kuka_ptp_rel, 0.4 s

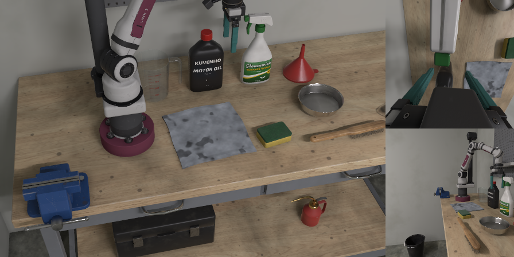R joints -26 27 93 -20 71 7, 376 185 189, 0 0 -100, 0 -100 0, 80. Camera -44 -1148 1118, 16 71 -69, 98 -22 0

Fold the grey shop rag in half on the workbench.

PTP_REL {A1 2.20, A2 -1.21, A3 3.10, A4 0.75, A5 -2.28, A6 -1.96}
GRIP(48.0)
